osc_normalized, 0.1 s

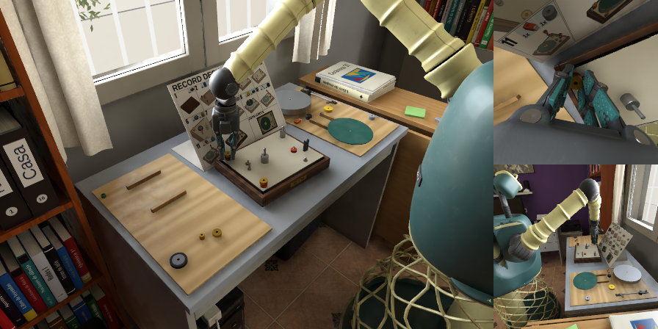R 746 -66 82, 0 1 -100, -95 -33 0, 20. Base. Camera 383 780 734, 26 -75 -61, -95 -33 -1

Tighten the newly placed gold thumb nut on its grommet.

[0.003, 0.000, 0.000, 0.006, 0.006, -0.321, 1.00, 0.000, 0.000, 0.000]
